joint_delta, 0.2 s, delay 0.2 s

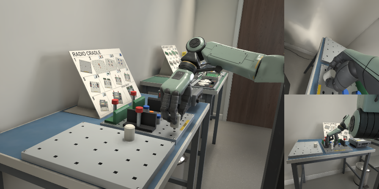R joints 71 -10 110 39 -99 -85, 293 -231 893, 2 0 -100, 94 34 2, 24, tips 19 34 149, 31 77 150, 8 77 149, -13 52 67. Torso joints 789. Base. Camera 737 384 1157, -44 -87 -24, -90 44 5

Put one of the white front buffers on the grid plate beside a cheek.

R497502497494500500485t503519495i498488496m500493497r500500500 B500500500
